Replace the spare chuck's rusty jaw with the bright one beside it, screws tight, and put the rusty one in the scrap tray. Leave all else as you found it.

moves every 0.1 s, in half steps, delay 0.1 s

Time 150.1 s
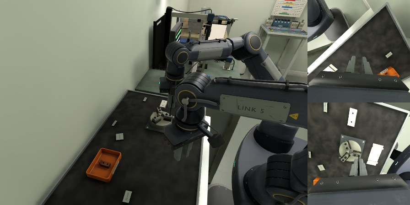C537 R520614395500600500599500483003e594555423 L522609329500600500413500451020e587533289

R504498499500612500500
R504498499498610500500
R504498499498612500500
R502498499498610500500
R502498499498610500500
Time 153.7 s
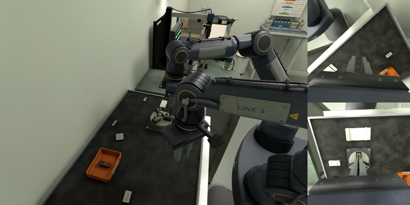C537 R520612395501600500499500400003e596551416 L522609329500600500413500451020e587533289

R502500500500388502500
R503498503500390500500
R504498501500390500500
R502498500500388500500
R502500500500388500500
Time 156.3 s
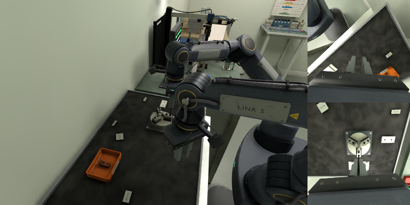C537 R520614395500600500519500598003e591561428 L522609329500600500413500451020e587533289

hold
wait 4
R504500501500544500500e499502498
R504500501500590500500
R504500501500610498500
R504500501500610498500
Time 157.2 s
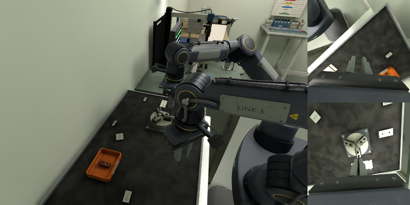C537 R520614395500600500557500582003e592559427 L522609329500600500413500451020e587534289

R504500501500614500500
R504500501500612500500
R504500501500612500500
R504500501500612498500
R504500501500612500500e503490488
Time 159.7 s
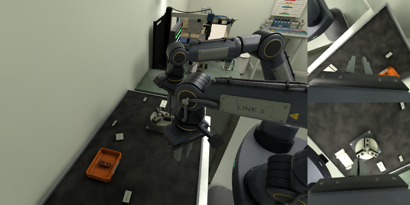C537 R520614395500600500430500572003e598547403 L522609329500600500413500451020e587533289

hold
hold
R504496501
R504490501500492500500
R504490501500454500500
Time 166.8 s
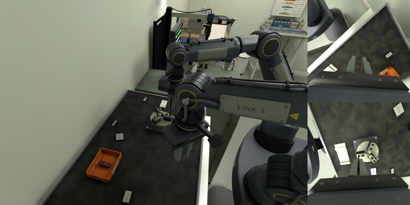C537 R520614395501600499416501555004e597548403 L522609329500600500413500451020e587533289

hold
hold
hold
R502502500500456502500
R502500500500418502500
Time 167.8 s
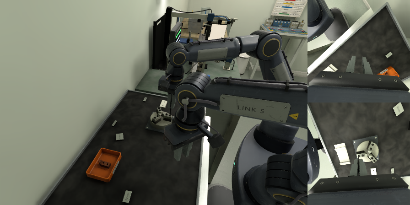C537 R520613395500600500407500537003e598548405 L522609329500600500413500451020e587533289

R502492500500414500500
R501498502500396500500
R501498502500390500500
R500498502500392500500
R500498502500392500500
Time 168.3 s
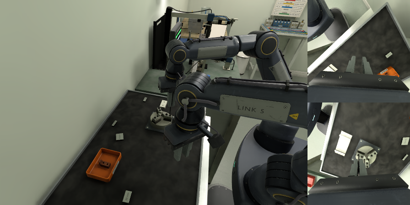C537 R520612395500600500409500458003e596550409 L522609329500600500413500451020e587533289

R501498502500390500500e493512527
R501498502500390502500
R500500502500390502500
R500498502500388500500
R500498502500392500500
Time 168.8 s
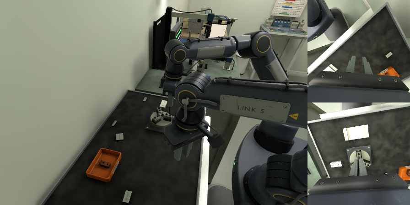C537 R519612395500600500486500401003e595552415 L522609329500600500413500451020e587533289

R500500502500390500500
R500500502500390500500
R500498502500390500500
R500498502500390502500
R500498502500390502500
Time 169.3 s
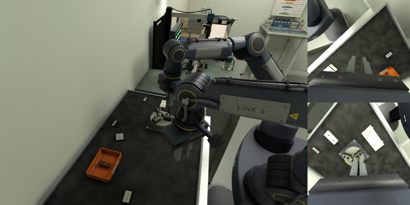C537 R518612396500600500576499435003e593555419 L522609329500600500413500451020e587533289

R500498502502390500500
R500500502502390500500
R500500500500390500500
R500498500500390500500e489518518
R500498502500390502500
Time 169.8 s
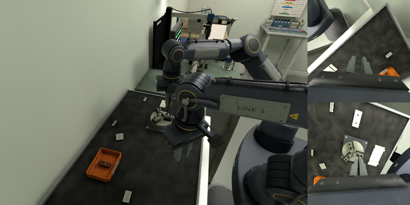C537 R517612396500600500596500529003e590559422 L522609329500600500413500451020e587533289

R500498502500390502500
R500498502500392500500
R500498500500400500500
R500500500500436500500
R502502500500474500500
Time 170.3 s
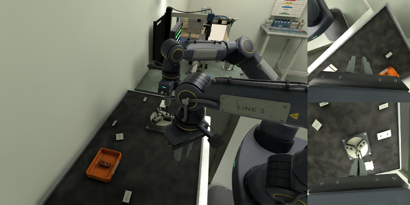C537 R516612396500600500532500595003e589562425 L522609329500600500413500451020e587533289

R504504501
R504508501
hold
hold
hold
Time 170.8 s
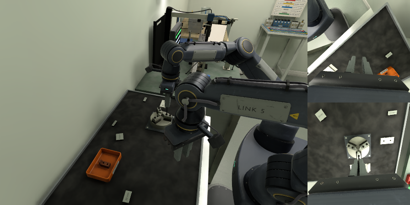C537 R516613396500600500528500596003e588562425 L522609329500600500413500451020e587533289

R502500500500544500500
R504502501500590500500
R504502501500610500500
R504504501502612500500
R504504501502610500500
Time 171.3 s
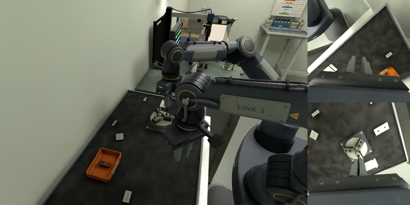C537 R516613396500600499577501563003e590560423 L522609329500600500413500451020e587533289

R504504501500612500500e502494490
R503504503500610500500
R504504501500612498500
R504504501500612498500
R504504501500612500500
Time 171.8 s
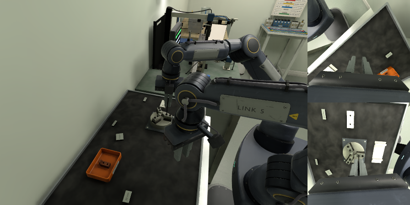C537 R516613396500600500595500468003e591557420 L522609329500600500413500451020e587533289

R504504501500610500500
R504504501500612500500
R504504501500612498500
R504504501500612498500
R504504501500610500500
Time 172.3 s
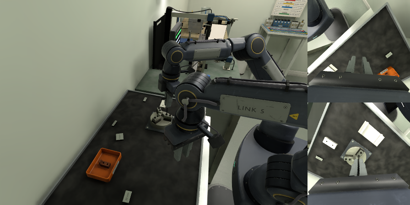C537 R516613396500600499513499401003e593554415 L522609329500600500413500451020e587533289

R504504501500610500500
R502504500500610500500e500496485
R502504499500610498500
R502504500500612498500
R502504500500610500500
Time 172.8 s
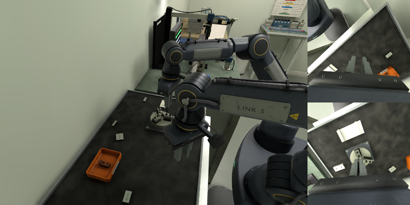C537 R516613396500600500424500435003e593553411 L522609329500600500413500451020e587533289

R502504500500612500500
R502504500502610500500
R502504500502612500500
R502504500500610500500
R502504500500610500500
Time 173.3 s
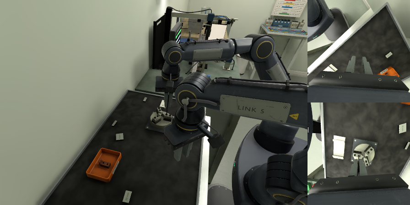C537 R516613396500600500405500531003e594551405 L522609329500600500413500451020e587533289

R502504500500602500500
R502504500500566500500
R502504500500524500500
hold
hold
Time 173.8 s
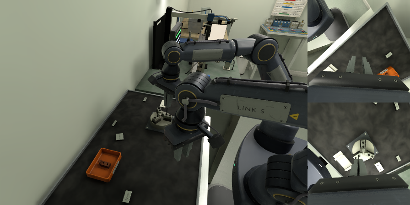C537 R516613396500600500431501572003e594551402 L522609329500600500413500451020e587533289

R504496501
R504490501500492502500
R504490501500454502500
R504494501502414500500
R504498501502392500500
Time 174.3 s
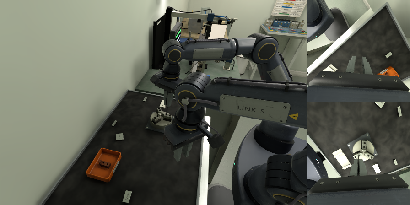C537 R516612396500600500412500547003e594551404 L522609329500600500413500451020e587533289

R502498499500388500500e495506528
R504498499500388500500
R504498501500388500500
R504500501500390500500
R502498500500388500500
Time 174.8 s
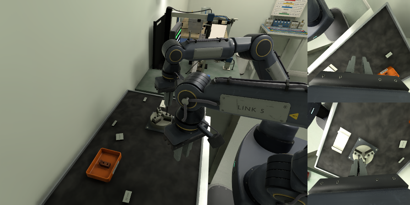C537 R516612396500600500414500448003e594552410 L522609329500600500413500451020e587533289

R504498501500390500500
R504498501500386500500
R503500503500390500500
R504500501500386500500
R504498501500388500500
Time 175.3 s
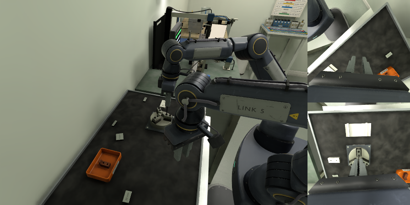C537 R516612396500600500499500400003e593554415 L522609329500600500413500451020e587533289

R502498500500388500500
R501498502500388500500
R503500503500388500500
R504498501500388502500
R502498500500388502500e493514519
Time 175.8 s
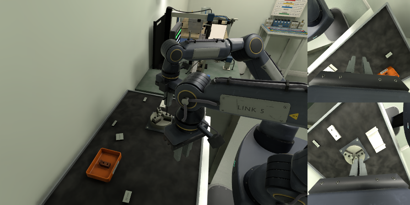C537 R516612396500600500585499447003e592556419 L522609329500600500413500451020e587533289

R502498500500388502500
R502500500502388500500
R504500499502390500500
R502498500500390500500
R501498502500388500500
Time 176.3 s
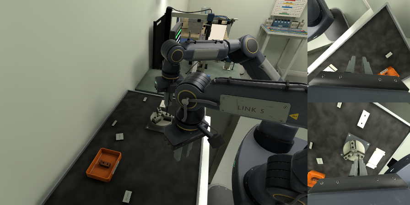C537 R516612396500600500589500545003e590559422 L522609329500600500413500451020e587533289

R502498500500390500500
R504500499500388500500
R502502500500394502500
R502504500500434502500
R504506501500474500500e496510509
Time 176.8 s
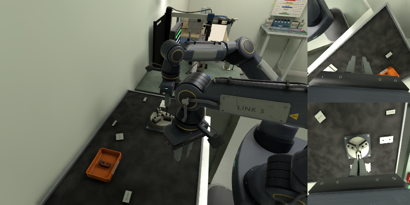C537 R516613396500600500521500598003e589562425 L522609329500600500413500451020e587533289

hold
hold
hold
R504502499
R504498499
hold
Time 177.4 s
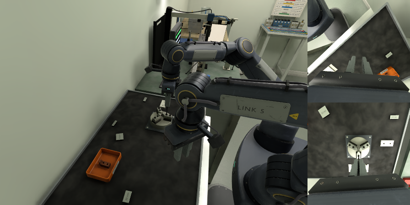C537 R516613396500600500519500598003e588562425 L522609329500600500413500451020e587533289

hold
R504502501
R504504501
R504504501
hold
hold
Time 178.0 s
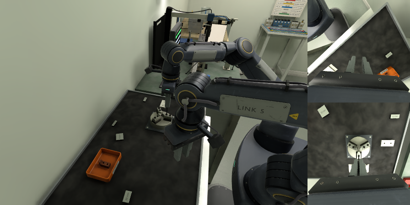C537 R516613396500600500519500598003e589563426 L522609329500600500413500451020e587533289

R504500501500546500500
R504500501500590500500
R504500501500610500500
R504500501500612500500
R504500501500612500500
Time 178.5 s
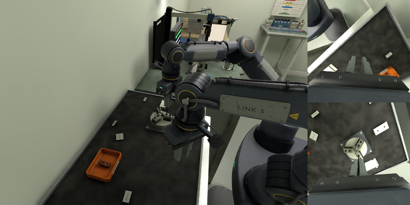C537 R516613396500600500579500561003e590560423 L522609329500600500413500451020e587533289

R504500501500612498500
R504500501500614498500
R504500501500614500500
R504500501500614500500e502494490
R504500501500612500500
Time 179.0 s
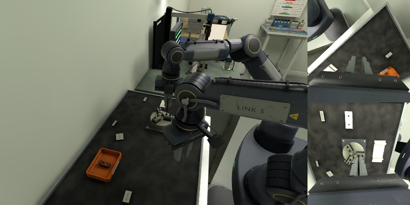C537 R516613396500600500593500464003e591557420 L522609329500600500413500451020e587533289

R504500499500612500500
R504500499500612500500
R504500499500614500500
R504500501498614500500
R504500501498614500500
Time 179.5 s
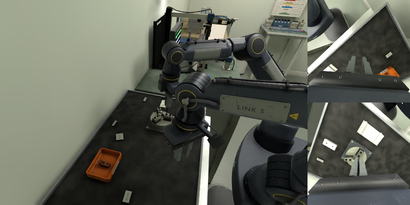C537 R516613396499600500517500401003e593554415 L522609329500600500413500451020e587533289

R504500499500610498500
R502500499500612498500
R502500499500612500500
R504500499500610500500
R504500501498610500500
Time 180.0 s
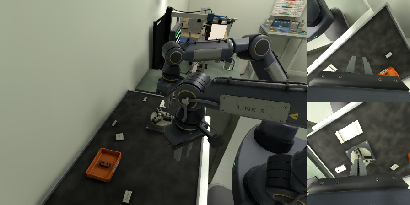C537 R516613396500600500425500434003e594552410 L522609329500600500413500451020e587533289

R504500501498610500500e501498490
R502502500500612500500
R502502499500612500500
R502504500500612500500
R504504501500614500500
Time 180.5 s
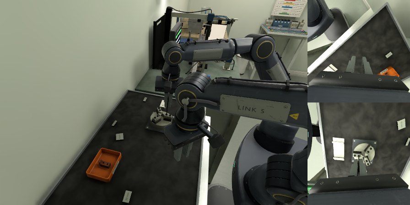C537 R516614396500600500405500530003e594551405 L522609329500600500413500451020e587533289

R504504501500604500500
R504504501500568500500
hold
hold
hold
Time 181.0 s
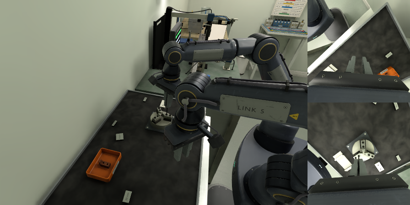C537 R516614396500600500431500572003e595551402 L522609329500600500413500451020e587533289

R504496501
R504490501500492500500
R504490501500454500500
R504492501500412500500
R502496500500392500500
R502498500500390500500
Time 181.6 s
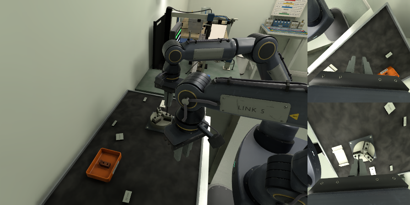C537 R516612396500600500401500517003e594551405 L522609329500600500413500451020e587533289

R504498501500390500500
R504498501500390500500
R504498501500390500500
R504500501500388500500
R504500501500390500500
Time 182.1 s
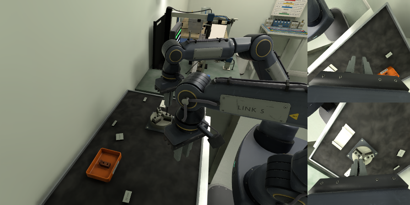C537 R516612396500600500434500425003e594552410 L522609329500600500413500451020e587533289

R504498501500386500500
R502498500500388500500e494512525
R502498500500390500500
R504498501500390500500
R504498501500388500500
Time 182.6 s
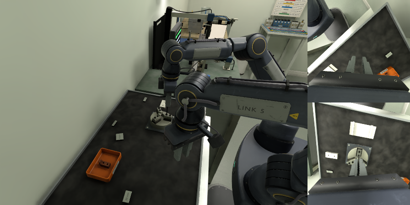C537 R516612396500600500519500402003e592554415 L522609329500600500413500451020e587533289

R504500501500388500500
R502500500500390500500
R502498500500386502500
R501498502500386502500
R504498501500386500500
